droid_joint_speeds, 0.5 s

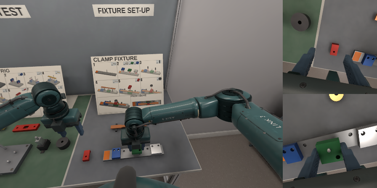R joints 73 17 -100 101 -110 80 -92, 369 -14 55, 0 -1 -100, -1 -100 1, 43. L joints 56 54 -61 113 73 -97 53, 415 245 144, 0 0 -100, 0 -100 0, 60. Torso joints 496. Base. Head -6 40. Camera 114 -9 583, 76 -8 -64, -10 -99 0

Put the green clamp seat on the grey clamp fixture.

[-0.03, -0.01, -0.02, -0.03, -0.03, -0.03, -0.01, 0.70, 0.00, 0.00, 0.00, 0.00, 0.00, 0.00, 0.00, 0.46, 0.000, 0.000, 0.000, 0.000, 0.00, 0.00]
